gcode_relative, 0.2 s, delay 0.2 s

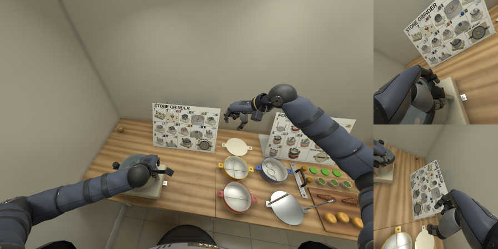R 531 -199 377, 0 0 -100, 70 71 0, 27, tips 14 18 124, 15 75 126, 6 44 74, -10 40 66, -22 39 60. L 411 150 175, 0 -1 -100, -100 -5 0, 39, tips 16 -20 124, 24 -74 125, 6 -73 125, -10 -40 66, -21 -39 59. Base. Head 0 49. Camera 129 0 830, 66 0 -75, 0 -100 0

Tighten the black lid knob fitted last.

T1 G91 G1 X0.0 Y0.0 Z0.0 A0.0 B0.0 C0.0 S27.1
T2 G91 G1 X0.0 Y0.0 Z0.0 A-0.1 B0.0 C0.2 S30.7
T2 M100 (thumb) -0.9 -4.4 0.0
T2 M100 (index) 0.2 4.8 0.0
T2 M100 (middle) 0.0 4.9 0.0
